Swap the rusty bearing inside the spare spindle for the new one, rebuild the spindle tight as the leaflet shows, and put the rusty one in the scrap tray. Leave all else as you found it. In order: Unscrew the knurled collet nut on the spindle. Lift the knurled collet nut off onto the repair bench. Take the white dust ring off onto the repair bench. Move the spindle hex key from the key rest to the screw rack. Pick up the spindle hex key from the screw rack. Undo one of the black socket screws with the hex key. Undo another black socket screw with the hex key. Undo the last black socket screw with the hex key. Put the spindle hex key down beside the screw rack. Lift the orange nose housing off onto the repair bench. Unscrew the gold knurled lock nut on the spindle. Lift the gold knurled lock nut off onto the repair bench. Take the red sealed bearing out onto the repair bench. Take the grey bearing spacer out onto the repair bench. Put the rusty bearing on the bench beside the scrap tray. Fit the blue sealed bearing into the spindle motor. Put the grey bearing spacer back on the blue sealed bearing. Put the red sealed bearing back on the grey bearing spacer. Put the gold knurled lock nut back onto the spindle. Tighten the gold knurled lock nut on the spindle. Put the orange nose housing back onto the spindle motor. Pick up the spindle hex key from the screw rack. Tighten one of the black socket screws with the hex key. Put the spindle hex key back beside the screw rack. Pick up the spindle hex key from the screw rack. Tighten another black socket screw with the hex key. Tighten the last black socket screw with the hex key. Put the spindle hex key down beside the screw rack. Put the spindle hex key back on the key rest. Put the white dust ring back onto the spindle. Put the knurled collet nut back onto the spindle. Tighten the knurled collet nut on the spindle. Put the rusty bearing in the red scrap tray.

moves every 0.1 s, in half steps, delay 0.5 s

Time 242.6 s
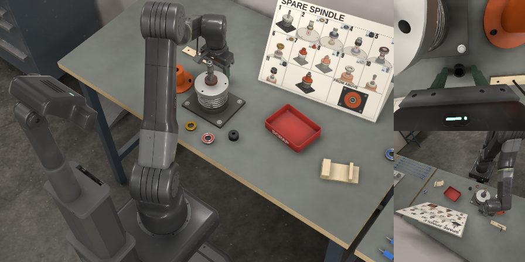C551 R492835575500600500424500565058e461716511

R488384439
R488396427
R484410416
R483440418
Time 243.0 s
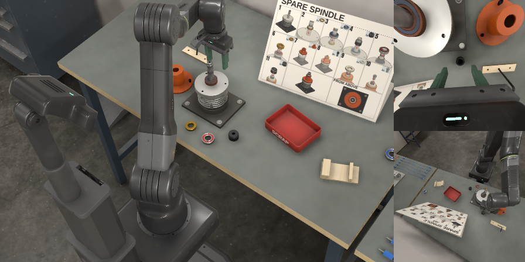C551 R492813573500600500424500565058e458708500

R485478426
R490524448
R496568474
R499592493
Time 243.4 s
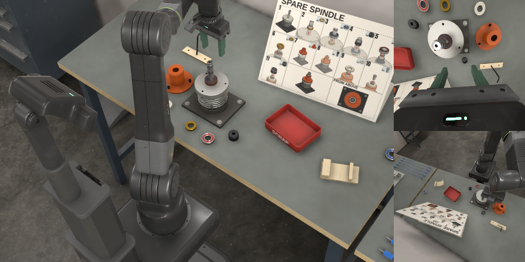C551 R490791563500600500424500565058e454699480

R499592498
R499576498
R500554497
R500530497
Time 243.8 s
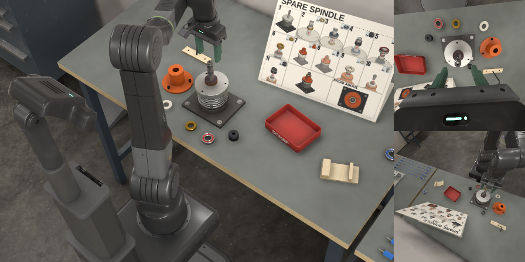C551 R487783546500600501424500565058e450695465

R500510497
hold
hold
R500500500500500500460
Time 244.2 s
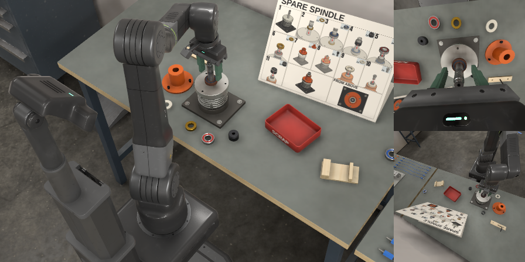C551 R486802545500600500424500565058e452697472

R500500500500500500460
R499500498500500500460
hold
R500498497
